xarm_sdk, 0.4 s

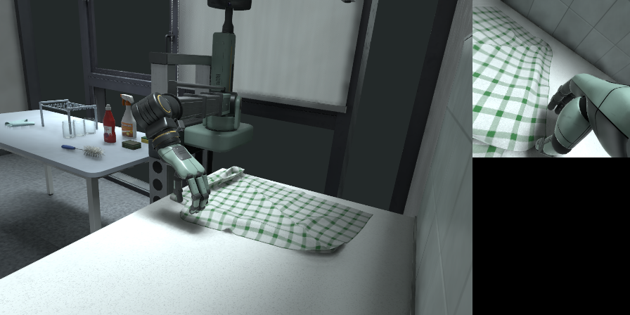R 457 -799 956, 3 0 -100, 99 -13 3, 51, tips 15 13 125, 21 79 125, 4 80 125, -13 81 122. Camera 869 -1353 1292, -45 84 -30, 87 49 7
arm.set_servo_cartesian([457.2, -799.2, 956.4, 178.5, 0.0, 82.3])
arm.set_gripper_position(453)
arm.move_thumb(15.2, 13.2, 124.6)
arm.move_index(20.9, 78.6, 125.2)
arm.move_middle(4.0, 80.0, 125.4)
arm.move_ring(-12.8, 80.9, 121.8)

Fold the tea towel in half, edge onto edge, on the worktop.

arm.set_servo_cartesian([452.7, -803.6, 931.3, 178.2, 0.0, 81.2])
arm.set_gripper_position(365)
arm.move_thumb(15.2, 20.4, 124.1)
arm.move_index(20.9, 72.5, 125.2)
arm.move_middle(4.1, 74.9, 125.3)
arm.move_ring(-12.7, 76.4, 121.8)
